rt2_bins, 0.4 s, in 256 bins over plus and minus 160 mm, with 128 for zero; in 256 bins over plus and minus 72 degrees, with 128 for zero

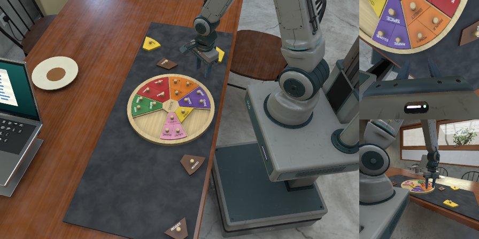R 310 -247 810, 1 0 -100, 49 -87 0, 46. Base. Camera 499 556 1661, -7 -56 -82, -99 13 -1

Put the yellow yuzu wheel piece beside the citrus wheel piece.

0 94 76 126 129 128 67 148 128 128 128
